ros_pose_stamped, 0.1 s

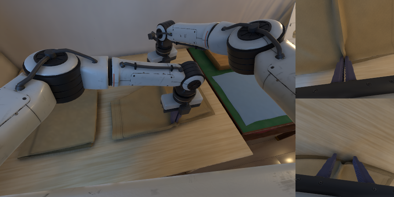R 638 -114 801, 7 4 -100, 39 -92 -1, 56. L 383 -144 802, 0 -1 -100, 11 -99 1, 5. Base. Head -6 54. Camera 142 -7 1309, 58 -6 -81, -10 -100 0
right_pose: {position: {x: 0.6377, y: -0.1142, z: 0.8013}, orientation: {x: -0.980, y: -0.197, z: -0.038, w: 0.012}}
right_gripper: {position: 0.0562}
left_pose: {position: {x: 0.3832, y: -0.1444, z: 0.8016}, orientation: {x: 0.998, y: 0.056, z: 0.002, w: 0.003}}
left_gripper: {position: 0.0048}
base: {forward: 0.0000, left: 0.0000, turn_left: 0.000}
head: {pan: -0.098, tilt: 0.950}

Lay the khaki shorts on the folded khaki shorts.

right_pose: {position: {x: 0.6360, y: -0.1145, z: 0.8002}, orientation: {x: -0.979, y: -0.201, z: -0.038, w: 0.011}}
left_pose: {position: {x: 0.3823, y: -0.1435, z: 0.7991}, orientation: {x: 0.998, y: 0.055, z: -0.001, w: 0.001}}
left_gripper: {position: 0.0043}
base: {forward: 0.0000, left: 0.0001, turn_left: 0.000}
head: {pan: -0.097, tilt: 0.950}
